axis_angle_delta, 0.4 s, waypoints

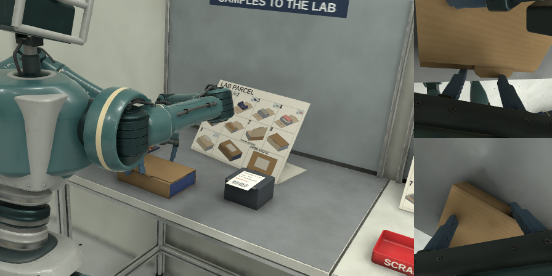R 533 -51 60, 4 20 -98, 47 -87 -16, 95. L 404 -40 63, -8 -36 -93, -19 -91 37, 55. Base. Camera -746 -704 665, 88 33 -34, 36 -93 6

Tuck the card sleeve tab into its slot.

right position: 0.0 -0.1 0.1; rotation: 0.94 -0.33 0.00 2.3; gripper: 9.5
left position: -0.2 -0.4 -1.0; rotation: 0.95 -0.23 -0.20 11.5
base: 0.0 0.0 0.0
